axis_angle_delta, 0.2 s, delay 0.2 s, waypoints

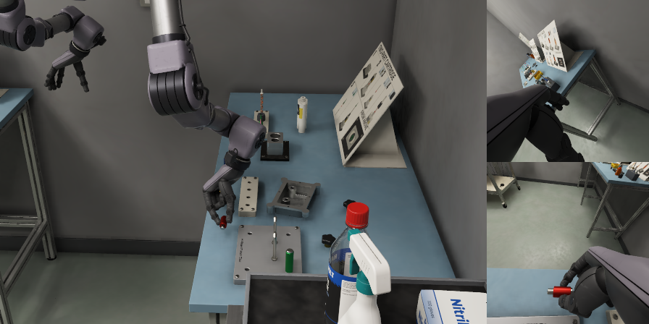R 56 -339 52, -39 -31 -87, 7 93 -36, 4, tips 13 31 124, 21 56 126, 5 45 62, -12 42 56, -28 40 51. L 473 367 156, -9 -3 -100, -1 -100 3, 96, tips 15 12 123, 26 -105 124, 5 -106 125, -16 -106 122, -40 -102 103. Base. Camera -1109 -821 898, 83 30 -48, 34 -94 0

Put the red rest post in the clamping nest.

right position: -1.5 -1.2 0.3; rotation: -0.61 -0.36 -0.70 17.0; gripper: 0.0; thumb: 0.6 2.1 -0.7; index: -0.2 -2.0 -0.9; middle: 0.0 0.0 0.0; ring: 0.0 0.0 0.0; little: 0.0 0.0 0.0
left position: 0.0 0.0 0.0; rotation: 0.88 -0.45 -0.13 0.1
base: 0.0 0.0 -0.1
